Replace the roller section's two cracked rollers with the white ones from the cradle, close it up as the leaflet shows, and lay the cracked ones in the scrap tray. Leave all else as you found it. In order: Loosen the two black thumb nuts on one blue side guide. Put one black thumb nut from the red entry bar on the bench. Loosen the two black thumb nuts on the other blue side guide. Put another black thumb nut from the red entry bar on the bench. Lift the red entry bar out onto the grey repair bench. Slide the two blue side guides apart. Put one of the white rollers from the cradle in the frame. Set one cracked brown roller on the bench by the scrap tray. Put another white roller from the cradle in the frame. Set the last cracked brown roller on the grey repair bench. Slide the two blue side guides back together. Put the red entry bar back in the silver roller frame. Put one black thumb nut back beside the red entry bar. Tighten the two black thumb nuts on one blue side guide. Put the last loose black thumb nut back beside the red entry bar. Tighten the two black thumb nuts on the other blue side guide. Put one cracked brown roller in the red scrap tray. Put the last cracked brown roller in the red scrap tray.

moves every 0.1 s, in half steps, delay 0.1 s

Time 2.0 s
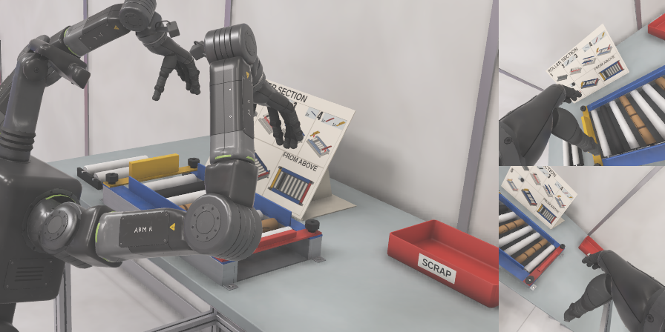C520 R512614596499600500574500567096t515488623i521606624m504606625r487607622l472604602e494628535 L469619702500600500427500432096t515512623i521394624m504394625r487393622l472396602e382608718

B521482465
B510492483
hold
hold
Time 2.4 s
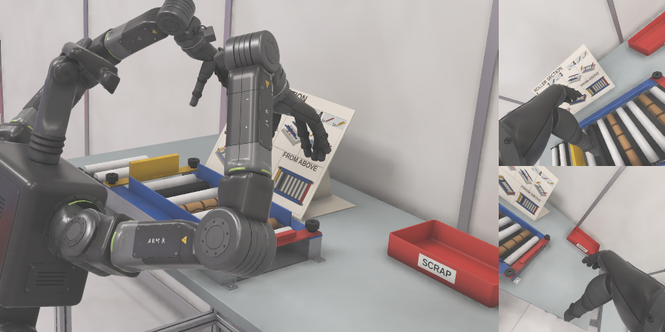C520 R521614584499600501580500560096t515488623i521606624m504606625r487607622l472604602e498627523 L486618694500600500421500439096t515512623i521394624m504394625r487393622l472396602e407608717

hold
hold
hold
hold
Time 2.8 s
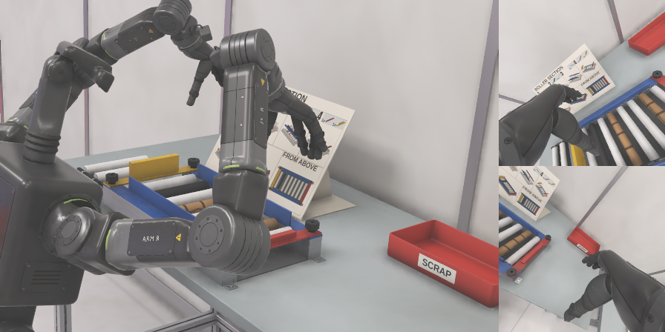C520 R520614584500600500579500561096t515488623i521606624m504606625r487607622l472604602e497628523 L485618694500600500421500439096t515512623i521394624m504394625r487393622l472396602e407608717

hold
hold
hold
L498498499
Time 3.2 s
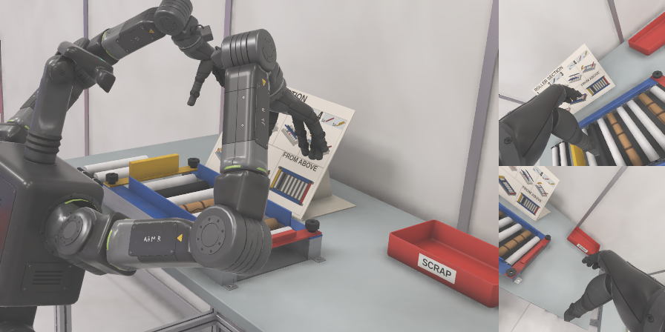C520 R520614584500600500579500561096t515488623i521606624m504606625r487607622l472604602e498628523 L485618694500600500421500439096t515512623i521394624m504394625r487393622l472396602e407608717

E501501
E511514
E532541
E555569
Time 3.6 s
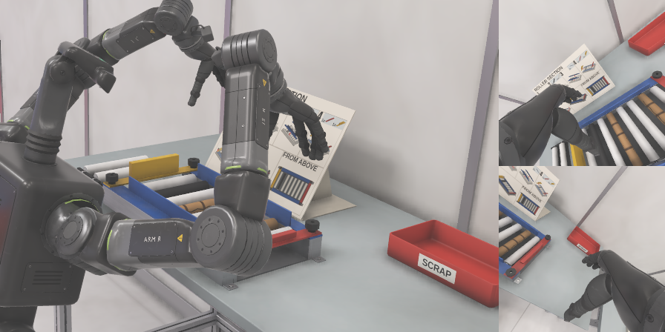C520 R520614584500600500579500561096t515488623i521606624m504606625r487607622l472604602e498628523 L486618694500600500421500439096t515512623i521394624m504394625r487393622l472396602e407608717

E567585
E561576
E540550
hold
